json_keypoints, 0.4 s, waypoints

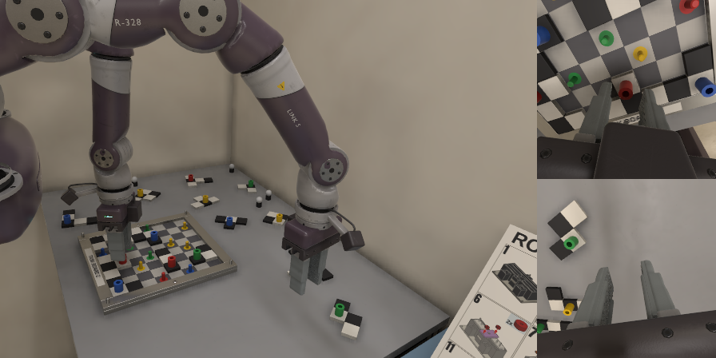R 513 -337 116, 0 1 -100, -99 -17 0, 34. L 278 3 52, 0 0 -100, -53 -85 -1, 34. Base. Camera 132 -739 533, 53 75 -39, 83 -55 7
{"right": {"points": [512.9, -338.1, 236.0, 539.2, -332.8, 116.0, 486.3, -341.9, 116.0]}, "left": {"points": [277.7, 2.4, 172.4, 263.8, -20.1, 52.3, 292.6, 25.9, 52.6]}, "base": [0.0, 0.0, 0.000]}

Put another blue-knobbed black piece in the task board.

{"left": {"points": [323.5, 10.5, 204.4, 306.6, -10.4, 84.4, 340.3, 32.2, 84.5]}}
